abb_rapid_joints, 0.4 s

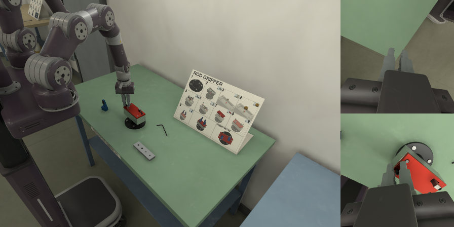R joints -25 50 27 87 -1 16 -25, 415 -22 907, -1 -1 -100, 77 -64 0, 13. L joints 32 3 39 111 1 27 -102, 310 341 1080, 0 -1 -100, -93 -36 1, 13. Torso joints 855. Base. Camera -69 -892 1602, 54 57 -62, 74 -67 3
T_ROB_R: MoveAbsJ [-25.3,50.2,26.7,87.0,-0.6,16.5,-24.6], vmax, fine, tool0;
T_ROB_R: g_MoveTo 12.7;
T_ROB_L: MoveAbsJ [31.6,2.9,39.3,111.4,1.0,26.7,-101.6], vmax, fine, tool0;
T_ROB_L: g_MoveTo 13.5;
Set_torso [854.9];
Set_base [0.0,0.0,0.0];

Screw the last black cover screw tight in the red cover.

T_ROB_R: MoveAbsJ [-25.9,49.5,27.3,88.1,-0.2,15.5,-78.9], vmax, fine, tool0;
